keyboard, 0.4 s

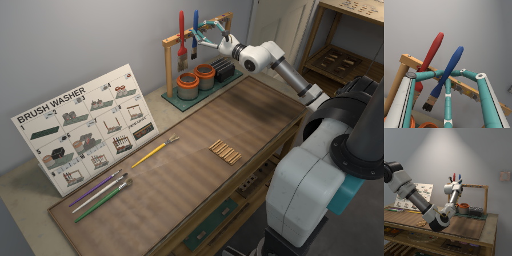R 30 547 1081, -71 -3 70, 70 2 71, 16, tips 0 -18 199, 11 7 198, -11 7 197. Base. Camera 851, 1 72 70, 100 -2 0

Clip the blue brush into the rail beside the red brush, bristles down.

> a2 f2 w4 x15 thumb 0 1 -1 middle -1 0 0
